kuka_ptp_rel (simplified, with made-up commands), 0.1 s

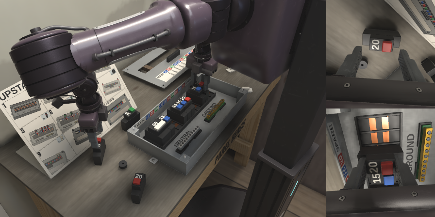R joints 82 26 -117 118 -65 -20 -101, 301 -77 904, 0 1 -100, -99 -17 0, 43. L joints 90 84 -120 115 -62 -12 -17, 333 379 921, 0 -1 -100, 70 -71 0, 59. Torso joints 850. Base. Camera -269 659 1572, 55 -52 -65, -69 -72 -1

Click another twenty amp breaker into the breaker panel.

R: PTP_REL {A1 -0.39, A2 -0.12, A3 -0.26, A4 -0.56, A5 0.44, A6 -0.24, A7 -0.48}
R: GRIP(33.8)
